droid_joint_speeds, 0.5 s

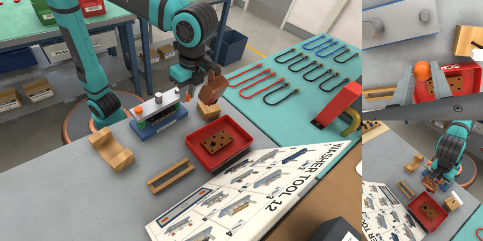R joints -24 -8 104 0 84 16, 532 208 150, 0 -1 -100, -15 99 -1, 25. Camera 892 -63 575, -51 37 -77, 52 85 6

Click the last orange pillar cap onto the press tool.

[-0.10, -0.13, 0.12, 0.01, 0.01, 0.10, 1.00]
